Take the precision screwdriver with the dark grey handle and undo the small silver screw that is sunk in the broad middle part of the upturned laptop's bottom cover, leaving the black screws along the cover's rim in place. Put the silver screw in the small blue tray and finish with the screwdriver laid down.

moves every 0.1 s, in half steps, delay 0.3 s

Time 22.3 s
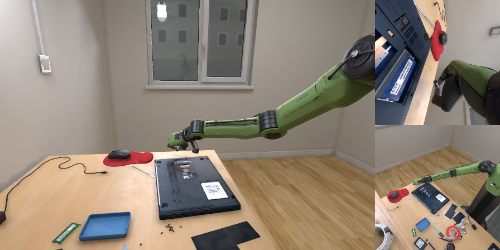C516 R490598484509570571401498515001t518535606i518556608m507544566r490542559e579549426

R502444498e502452502
R502444500e502450502
R500452500e500452500
R500452500e498454500
R500454500e498454500
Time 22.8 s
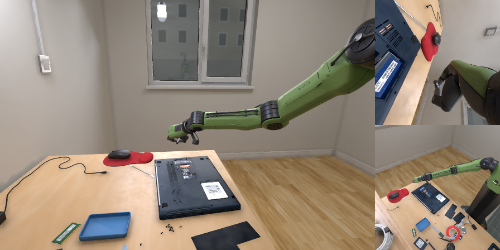C516 R490587484509570571401497515001t518535606i518556608m507544566r490542559e579541426

R500460500e498456498
R500476500e497470495
hold
hold
hold
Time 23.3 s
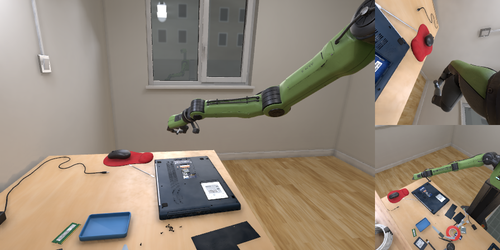C516 R490576484509570571401498515001t518535606i518556608m507544566r490542559e579528426

hold
R500498498
R500498492498502502500
R500498480495506505500
R498496463488510508500
R495494448485514511500
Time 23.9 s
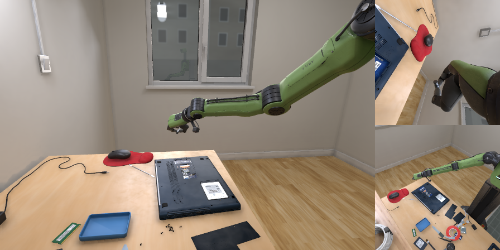C516 R490576484509570571401498515001t518535606i518556608m507544566r490542559e579527426

R494492433481516514500
R493492421476520517500
R495492413473522519500
R495492413473522519500
R497490413473522519500i501496498
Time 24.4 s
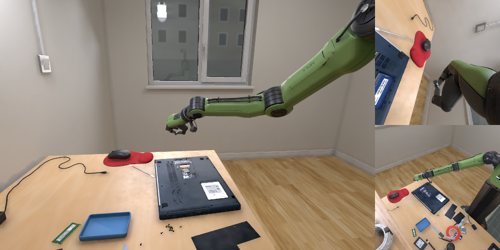C516 R489575473509578562403492524001t518535606i518556608m507544566r490542559e580529425

R497492413473522519500
R498494416473520519500i501497498
R500496418471520518500
R501498420471522518500
R500500424471522518500
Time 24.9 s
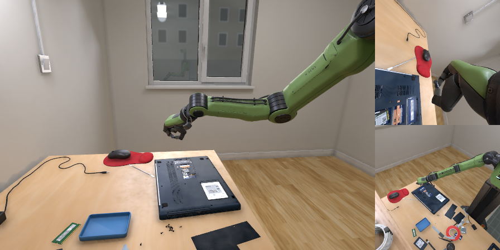C516 R488573451504591541412484545001t518534606i519556608m507544566r490542559e582533421

R501504429472520516500
R503508431472520516500
R506514434472520516500
R507518440472520516500
R508524444472520516500
